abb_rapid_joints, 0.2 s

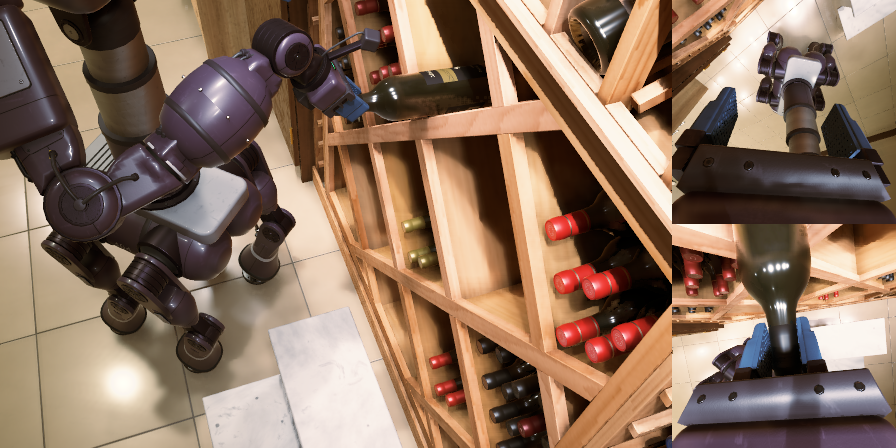R joints 41 30 -47 112 -140 75 24, 542 -5 1074, 43 43 -79, 71 -70 0, 29. L joints 139 37 -147 139 110 -20 83, 362 142 1163, 0 0 -100, 0 -100 0, 94. Torso joints 358. Camera 885 -722 1849, -27 51 -81, 89 45 -1
T_ROB_R: MoveAbsJ [41.4,30.5,-47.4,111.9,-140.5,74.5,23.5], vmax, fine, tool0;
T_ROB_R: g_MoveTo 28.5;
T_ROB_L: MoveAbsJ [139.4,37.2,-146.6,138.7,110.2,-19.7,82.9], vmax, fine, tool0;
T_ROB_L: g_MoveTo 94.0;
Set_torso [357.6];

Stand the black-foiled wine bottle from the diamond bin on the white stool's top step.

T_ROB_R: MoveAbsJ [40.8,30.8,-47.5,112.3,-140.7,73.7,23.2], vmax, fine, tool0;
T_ROB_R: g_MoveTo 0.0;
T_ROB_L: MoveAbsJ [139.5,37.0,-146.7,138.8,110.1,-19.6,83.1], vmax, fine, tool0;
